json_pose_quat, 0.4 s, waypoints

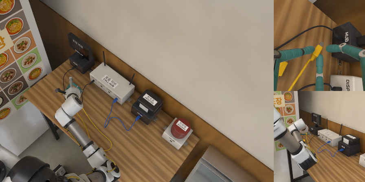R 572 200 60, 59 55 -59, 81 -43 40, 18, tips 0 -17 201, 19 11 199, -5 4 199. Base. Camera 20 -405 1335, 48 17 -86, 49 -86 10
{"arm": {"position": [0.572, 0.200, 0.060], "rotation": [0.051, -0.717, -0.530, -0.450], "gripper": 0.018, "thumb": [0.000, -0.017, 0.201], "index": [0.019, 0.011, 0.199], "middle": [-0.005, 0.004, 0.199]}, "base": [0.000, 0.000, 0.000]}

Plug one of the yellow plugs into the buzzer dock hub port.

{"arm": {"position": [0.585, 0.207, 0.041], "gripper": 0.003, "thumb": [0.000, -0.012, 0.200], "middle": [-0.001, -0.004, 0.196]}}
